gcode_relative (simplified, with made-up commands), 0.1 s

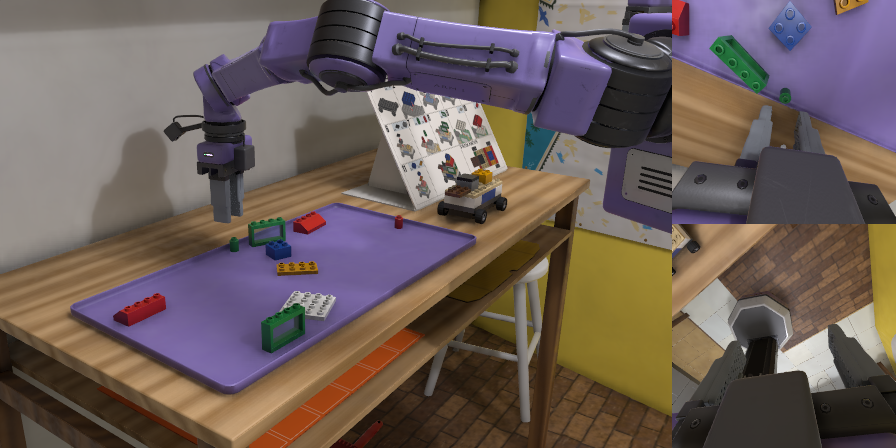R 401 -257 303, 0 0 -100, 0 -100 0, 94. L 590 500 72, 0 0 -100, -61 79 0, 28. Camera -408 861 424, 82 -47 -34, -49 -87 0

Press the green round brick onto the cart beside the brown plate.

G4 P0
